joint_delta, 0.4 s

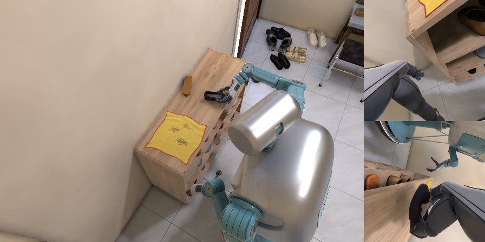R joints 12 57 4 79 124 -75 -162, 508 -414 668, 77 35 -53, -41 91 0, 48, tips 16 15 124, 21 78 125, 4 77 125. L joints 2 13 -40 125 -24 -91 58, 342 111 543, -19 -7 -98, -92 -33 20, 96, tips 15 12 123, 21 -106 124, 4 -106 125. Torso joints 113. Camera 169 425 1853, 32 -42 -85, -86 -51 -7

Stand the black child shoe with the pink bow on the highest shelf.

R470500517533501515510485t501521496i500487498m500491498
